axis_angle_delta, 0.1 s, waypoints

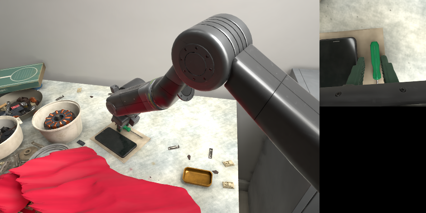R 809 198 20, 42 15 -90, 35 -94 0, 29. Camera 183 368 613, 69 -37 -63, -51 -86 -5

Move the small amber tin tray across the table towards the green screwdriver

position: 0.0 0.0 2.0; rotation: 0.66 -0.40 -0.64 0.4
